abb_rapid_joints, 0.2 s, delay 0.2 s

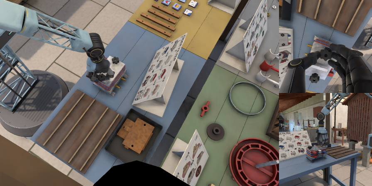R joints 11 45 36 105 -38 43 -147, 686 180 147, 0 0 -100, -97 -24 0, 31, tips 0 -27 176, 30 20 177, 0 28 178, -30 20 177. Torso joints 580. Base. Camera 1105 -264 1222, -16 38 -91, 89 45 3
MoveAbsJ [10.9,45.1,36.2,105.3,-38.3,42.6,-147.3], vmax, fine, tool0;
g_MoveTo 31.3;
Set_thumb [0.0,-27.0,176.1];
Set_index [30.3,19.9,176.8];
Set_middle [0.0,27.6,178.2];
Set_ring [-30.3,19.7,177.0];
Set_torso [580.5];
Set_base [0.0,0.0,0.0];

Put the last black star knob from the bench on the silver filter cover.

MoveAbsJ [3.1,41.7,25.1,105.6,-26.9,38.5,-107.9], vmax, fine, tool0;
g_MoveTo 16.8;
Set_thumb [0.0,-22.3,174.2];
Set_index [30.3,20.9,176.8];
Set_middle [0.0,19.9,176.2];
Set_ring [-30.3,20.0,177.0];
Set_base [-0.1,0.0,0.0];
